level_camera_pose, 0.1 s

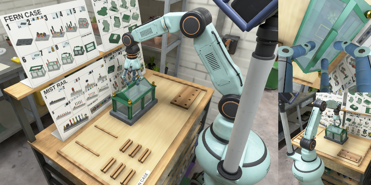R -34 605 983, 2 100 -4, -81 4 59, 43, tips 0 -30 147, 26 15 147, -25 15 147. Base. Camera 810, 0 57 82, 100 0 0
R492651496502600496419504559043t500500500i500500500m500500500 B500500500

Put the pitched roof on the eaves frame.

R492650496502600496419504559044i501501500
